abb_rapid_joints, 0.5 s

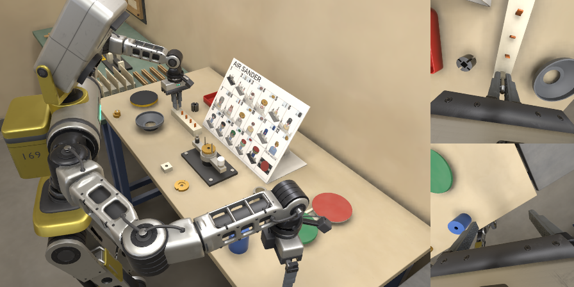R joints 86 63 -79 73 86 -98 10, 487 -452 161, 0 0 -100, 0 -100 0, 110. L joints 82 83 -95 102 86 -77 -50, 376 441 55, 0 0 -100, -94 -35 0, 10. Torso joints 436. Base. Camera 220 -947 934, 18 77 -62, 97 -22 0
T_ROB_R: MoveAbsJ [86.4,63.1,-78.6,72.9,86.0,-97.5,9.5], vmax, fine, tool0;
T_ROB_R: g_MoveTo 110.0;
T_ROB_L: MoveAbsJ [81.9,83.0,-95.4,101.8,86.4,-77.1,-50.2], vmax, fine, tool0;
T_ROB_L: g_MoveTo 10.0;
Set_torso [436.2];
Set_base [0.0,0.0,0.0];

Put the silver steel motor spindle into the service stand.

T_ROB_R: MoveAbsJ [86.2,63.1,-78.6,72.9,86.0,-97.2,9.5], vmax, fine, tool0;
T_ROB_L: MoveAbsJ [87.1,79.8,-90.3,107.9,88.7,-87.2,-41.3], vmax, fine, tool0;
T_ROB_L: g_MoveTo 0.3;
Set_torso [438.0];
Set_base [-0.2,0.0,0.0];
